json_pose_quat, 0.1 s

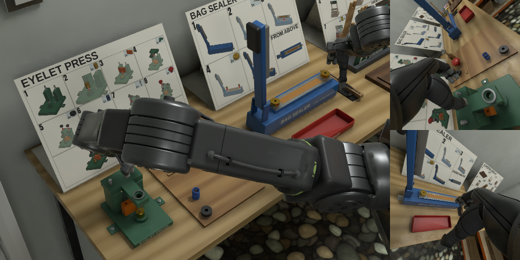R 466 89 279, 0 0 -100, 100 0 0, 81, tips 13 -10 103, 18 89 104, 3 89 105, -11 90 102, -24 88 86. L 312 559 144, 5 6 -100, -75 66 0, 41, tips 12 -12 105, 20 -66 106, 5 -66 106, -9 -34 55, -18 -33 50. Base. Camera -425 475 939, 73 -5 -68, -5 -100 1
{"right": {"position": [0.466, 0.089, 0.279], "rotation": [0.000, -0.708, -0.707, 0.001], "gripper": 0.081, "thumb": [0.013, -0.010, 0.103], "index": [0.018, 0.089, 0.104], "middle": [0.003, 0.089, 0.105], "ring": [-0.011, 0.090, 0.102], "little": [-0.024, 0.088, 0.086]}, "left": {"position": [0.312, 0.559, 0.144], "rotation": [0.037, -0.413, 0.910, 0.018], "gripper": 0.041, "thumb": [0.012, -0.012, 0.105], "index": [0.020, -0.066, 0.106], "middle": [0.005, -0.066, 0.106], "ring": [-0.009, -0.034, 0.055], "little": [-0.018, -0.033, 0.050]}, "base": [0.000, 0.000, 0.000]}

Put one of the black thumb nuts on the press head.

{"left": {"position": [0.328, 0.549, 0.149], "rotation": [0.023, -0.502, 0.864, 0.014], "ring": [-0.009, -0.034, 0.056]}}
